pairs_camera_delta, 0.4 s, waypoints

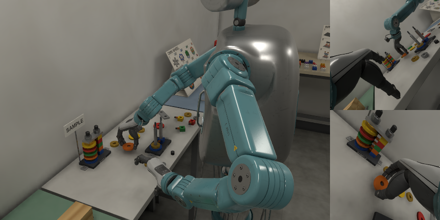R -155 147 1243, -1 89 45, -87 -23 44, 48, tips 15 14 124, 21 78 126, 4 78 126. L -56 223 978, -41 48 78, 49 83 -25, 96, tips 15 12 123, 21 -106 124, 4 -106 125. Base. Camera 710, 0 -90 -44

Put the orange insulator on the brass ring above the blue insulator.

R: position x=+41 y=-105 z=-52 rotation rx=-0.2 ry=-13.6 rz=-6.6 grip=-15 thumb thumb_x=+0 thumb_y=+4 thumb_z=+0 index index_x=+0 index_y=-2 index_z=+0 middle middle_x=+0 middle_y=-3 middle_z=+0 | base forward=+0 left=+0 turn_left=+0.0
